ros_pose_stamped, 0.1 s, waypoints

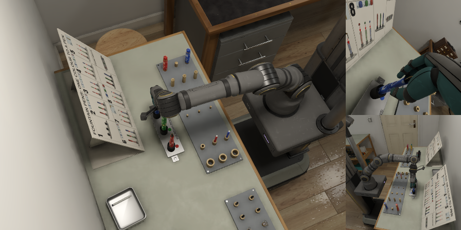R 563 -93 964, 0 -1 -100, -14 -99 1, 21, tips 13 22 105, 18 56 105, 3 56 105. Base. Camera 776 476 2148, -19 -39 -90, -92 38 3
pose: {position: {x: 0.5628, y: -0.0933, z: 0.9639}, orientation: {x: 0.998, y: -0.069, z: 0.001, w: 0.003}}
gripper: {position: 0.0211}
thumb: {thumb_x: 0.0132, thumb_y: 0.0222, thumb_z: 0.1046}
index: {index_x: 0.0180, index_y: 0.0561, index_z: 0.1054}
middle: {middle_x: 0.0029, middle_y: 0.0558, middle_z: 0.1054}
base: {forward: 0.0000, left: 0.0000, turn_left: 0.000}

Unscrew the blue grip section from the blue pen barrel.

pose: {position: {x: 0.5634, y: -0.0934, z: 0.9647}, orientation: {x: 0.998, y: -0.065, z: -0.001, w: 0.005}}
gripper: {position: 0.0097}
thumb: {thumb_x: 0.0132, thumb_y: 0.0282, thumb_z: 0.1046}
index: {index_x: 0.0180, index_y: 0.0501, index_z: 0.1055}
middle: {middle_x: 0.0035, middle_y: 0.0498, middle_z: 0.1055}
base: {forward: 0.0002, left: 0.0005, turn_left: 0.000}
